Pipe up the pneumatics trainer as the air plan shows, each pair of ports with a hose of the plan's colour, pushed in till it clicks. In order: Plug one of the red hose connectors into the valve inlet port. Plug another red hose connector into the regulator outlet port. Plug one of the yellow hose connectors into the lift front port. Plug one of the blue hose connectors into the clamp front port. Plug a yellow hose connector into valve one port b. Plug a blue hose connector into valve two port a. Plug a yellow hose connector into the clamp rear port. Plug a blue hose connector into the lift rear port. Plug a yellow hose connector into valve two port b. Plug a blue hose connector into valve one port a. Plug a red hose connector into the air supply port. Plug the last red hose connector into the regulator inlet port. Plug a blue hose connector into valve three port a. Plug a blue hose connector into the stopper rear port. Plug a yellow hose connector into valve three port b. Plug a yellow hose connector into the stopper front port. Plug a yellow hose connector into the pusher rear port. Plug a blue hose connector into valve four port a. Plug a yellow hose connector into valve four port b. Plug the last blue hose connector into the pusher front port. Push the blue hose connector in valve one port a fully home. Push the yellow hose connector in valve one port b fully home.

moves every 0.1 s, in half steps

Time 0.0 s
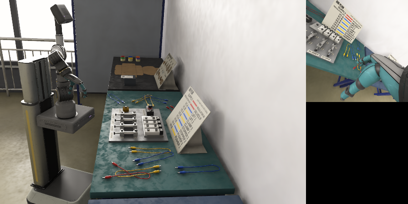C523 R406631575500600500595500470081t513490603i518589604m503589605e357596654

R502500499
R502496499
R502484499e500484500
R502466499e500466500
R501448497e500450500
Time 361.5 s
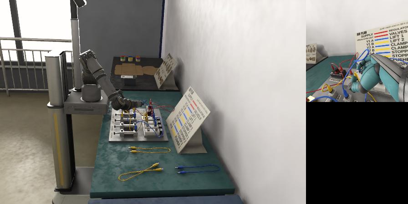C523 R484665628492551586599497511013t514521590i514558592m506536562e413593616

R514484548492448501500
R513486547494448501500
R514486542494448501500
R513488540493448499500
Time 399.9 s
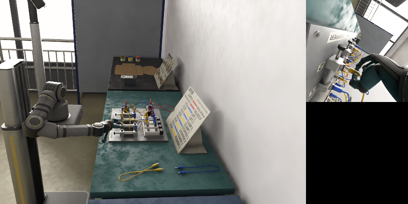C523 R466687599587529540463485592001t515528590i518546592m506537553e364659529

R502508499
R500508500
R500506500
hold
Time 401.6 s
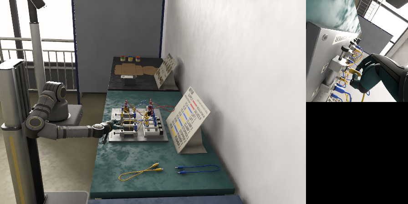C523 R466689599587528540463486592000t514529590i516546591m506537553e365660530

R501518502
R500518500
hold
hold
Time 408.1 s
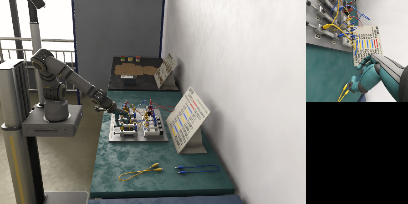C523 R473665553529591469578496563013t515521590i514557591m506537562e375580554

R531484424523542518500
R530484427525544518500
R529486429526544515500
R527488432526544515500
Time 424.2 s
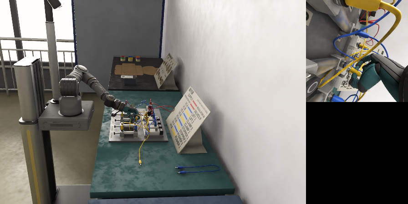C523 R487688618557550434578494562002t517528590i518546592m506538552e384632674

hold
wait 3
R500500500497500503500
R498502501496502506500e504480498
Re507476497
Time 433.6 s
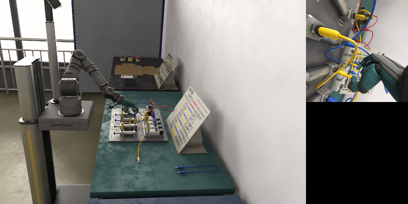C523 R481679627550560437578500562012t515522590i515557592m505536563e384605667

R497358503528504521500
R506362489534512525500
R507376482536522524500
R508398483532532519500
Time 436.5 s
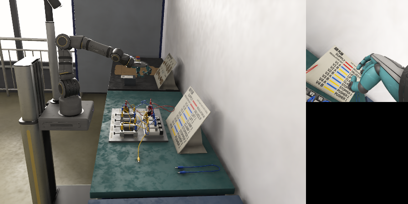C523 R499615624546589504589454494012t515522590i515557592m505536563e377573628

R555412344559564449500e517484438
R538438319554576459500e522486439
R519472305551584472500e524488440
R497510308547588489500e526490443
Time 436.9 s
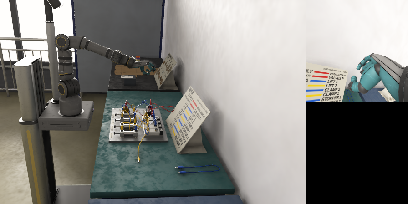C523 R506605597566575506566446448012t515522590i515557592m505536563e380570619

R478546325544586505500e527494451
R461574352541580520500e528496458
R448596383542572532500e528498464
R440608415541562539500e529498470
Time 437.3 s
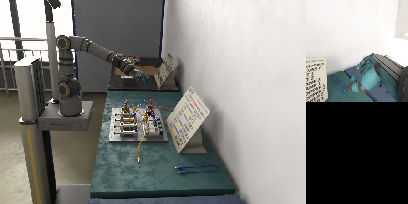C523 R500615574560580496540466415012t515522590i515557592m505536563e384569612

R437608444540552544500e529500477
R441600469538540543500
R449584487534530538500
R458566498527522532500
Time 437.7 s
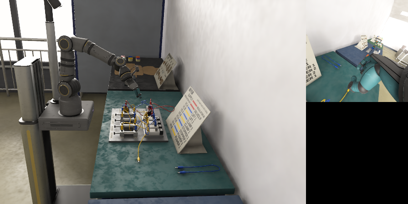C523 R490631569541591502525491404012t515522590i515557592m505536563e388569609

R471546504519514524500
R482528503513508516500
hold
hold
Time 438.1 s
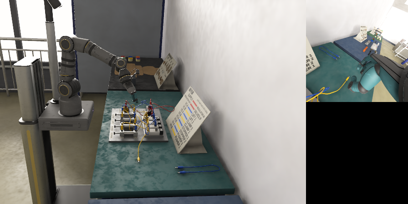C523 R487635570534594507521500402012t515522590i515557592m505536563e390569608

hold
hold
hold
B504493500
B510482500
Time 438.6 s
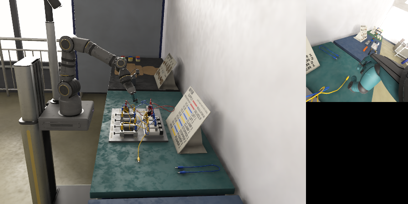C523 R487635569533594507521500402012t515522590i515557592m505536563e391570607

B518469500
B524458500
B529450500
B532446500
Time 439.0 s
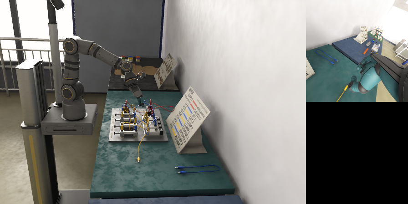C523 R497635554533594507521500402012t515522590i515557592m505536563e401570592

B532445500
B530447501
B527454501
B522463500
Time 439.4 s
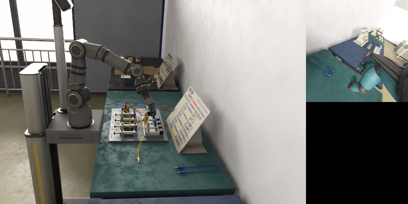C523 R510636536533594507521500402012t515522590i515557592m505536563e415570573

B515475500
B507488500
hold
hold
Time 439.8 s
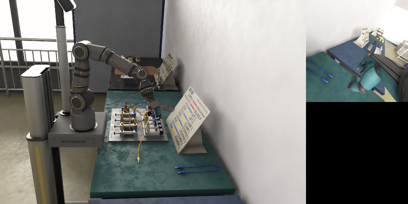C523 R516636528533594507521500402012t515522590i515557592m505536563e419570566

hold
hold
R510514498498500510500
R520532496497500519500
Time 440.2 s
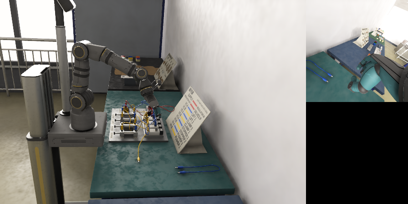C523 R516636528533594507521500402012t515522590i515557592m505536563e420570566

R537564495494500527500
R551592491495502528500
R559614490495502528500
R563624489494502527500
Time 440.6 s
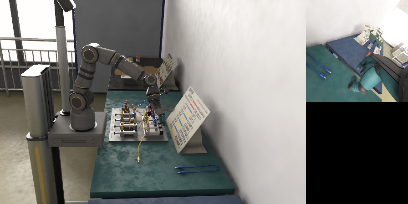C523 R522647527519598504520501402012t515522590i515557592m505536563e434572563

R562628487495500524500
R560628488494500522500
R560630488496500521500
R558630488495500519500
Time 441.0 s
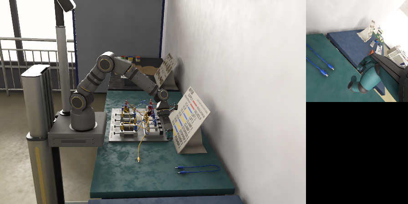C523 R531667525505600502520501402012t515522590i515557592m505536563e453582559

R556626489495500519500
R551620491495500519500
R544608492495500519500
R536598493495500519500
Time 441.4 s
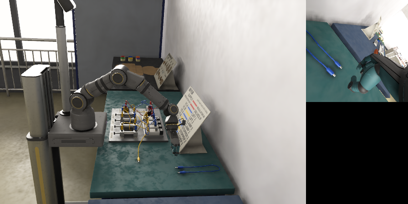C523 R539686524494600500519501402012t515522590i515557592m505536563e467598557

R528584495494500518500
R520570496495500515500
R512546497
hold
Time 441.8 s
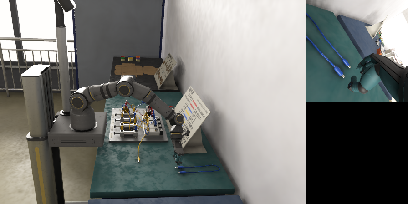C523 R542697523486599497519500402012t515522590i515557592m505536563e474611556

hold
R500502500500500500500
hold
R500500500
R501502502
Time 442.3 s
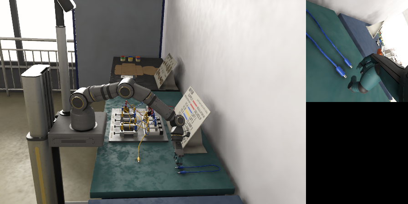C523 R543699523485599497519500402012t515522590i515557592m505536563e475612556

R510508504502500490500
R521516508505500481500
R529524512505500472500
R532528515506500469500
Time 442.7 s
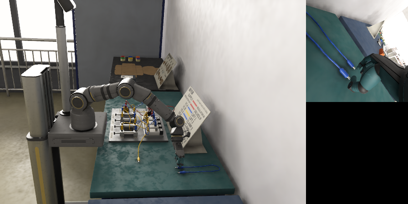C523 R545701524492600499519500402012t515522590i515557592m505536563e475613557

R528530514505500472500
R522530510505500476500
R511534506504500483500e507512510
R505534502e507516512
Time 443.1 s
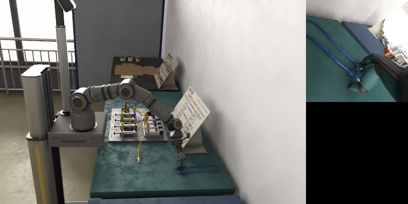C523 R550706526505600501519500402012t515522590i515557592m505536563e475614558

R500526500e505512511
Re504508505
hold
hold
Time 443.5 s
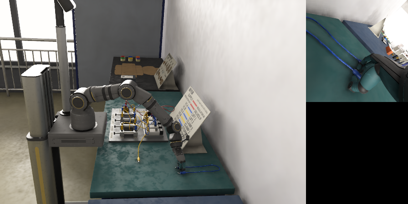C523 R550709526507600502519500402012t515522590i515557592m505536563e476615559

Ri499500500
hold
hold
hold
Rt500505500i500495500
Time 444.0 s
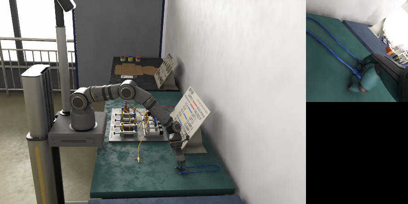C523 R550709526507600502519500402012t515522590i514557591m505536563e476615559

hold
Ri501495500
Ri501495500
Ri501495500
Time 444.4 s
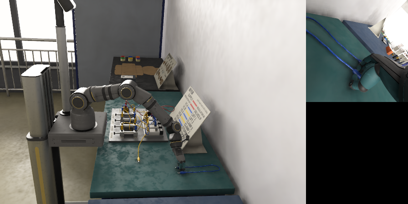C523 R550709526507600502519500402005t515527590i515552591m505536563e476615559

Rt500501500
Rt500498500i499500500
Rt500504498i500495498m500500499
Rt501510495i502490494m501500497
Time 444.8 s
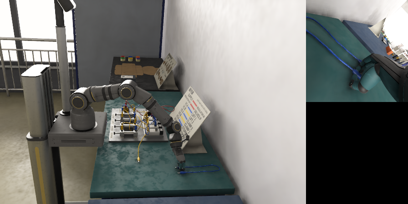C523 R550709526507600502519500402004t515526590i515550591m505536562e476615559

Rt502515492i503486491
R500500500m500500497
Rt502515493i502486492m500500497
Rt502514494
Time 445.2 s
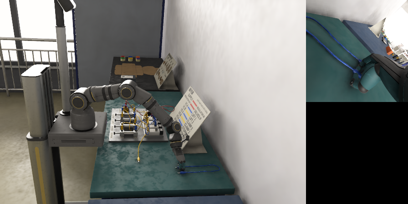C523 R550709526507600502519500402000t515530588i516548590m505536559e476615559

Rm500500497
hold
hold
R485484495499492498500i503486490m500500498
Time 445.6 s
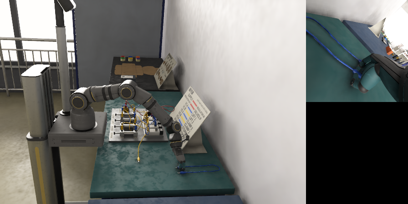C523 R550709526507600502519500402000t514530589i516548591m505536556e476615559

R465470493501482497500
R431460486500472496500
R401462481500466496500m500501498
R383474480502464495500
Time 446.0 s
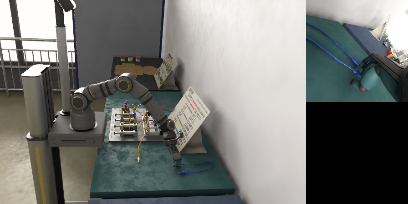C523 R542704524509600502531499405000t514530589i515547591m505537554e472604560

R381486481503466497500
R391498483504470498500e466450538
R405508486504474500500e471464504
R422516490504478500500
